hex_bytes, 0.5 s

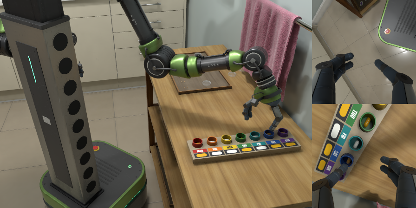R 356 663 869, -4 100 3, -70 -5 71, 76, tips 0 -47 145, 12 46 147, -12 46 147. L -459 795 1457, 15 94 31, -43 34 -84, 49, tips 0 34 146, 12 -33 147, -12 -33 147. Base. Camera 1482, -1 55 83, 100 3 0

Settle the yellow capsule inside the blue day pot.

83C85185A80080080065C8008008008008008008008008008008008008008008009B9800800800800800800800800800800800800
